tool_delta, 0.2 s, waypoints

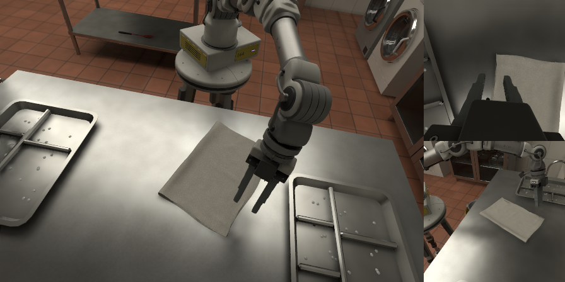R 119 488 255, -22 95 -24, -86 -7 50, 32. Camera 577, 7 76 65, 100 -9 0

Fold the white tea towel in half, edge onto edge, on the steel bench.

R467511459502488500507
